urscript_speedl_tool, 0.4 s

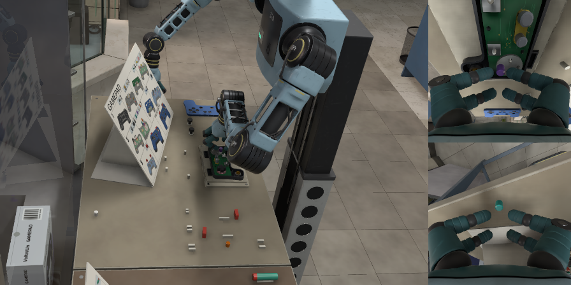R -126 1053 1687, -5 97 -24, 98 0 -20, 22, tips 19 -19 109, 19 19 109, -19 19 109, -19 -19 109. L 149 1042 1428, -4 97 24, -99 -1 -12, 17, tips 19 17 109, 19 -16 109, -19 -12 107, -19 12 107. Base. Camera 1069, 7 58 81, 99 -12 0

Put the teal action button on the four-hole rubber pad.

speedl(in_tool([0.000, 0.000, 0.000, 0.00, 0.00, 0.00]), a=5) # right
rq_move(204) # right
set_thumb([0.000, 0.000, 0.000]) # right
set_index([0.000, 0.000, 0.000]) # right
set_middle([0.000, 0.000, 0.000]) # right
set_ring([0.000, 0.000, 0.000]) # right
speedl(in_tool([0.023, 0.005, -0.039, -0.02, 0.01, -0.08]), a=5) # left
rq_move(219) # left
set_thumb([0.000, 0.000, 0.000]) # left
set_index([0.000, 0.000, 0.000]) # left
set_middle([0.000, -0.005, 0.004]) # left
set_ring([0.000, 0.004, 0.001]) # left
set_base([0.000, 0.000, 0.000])
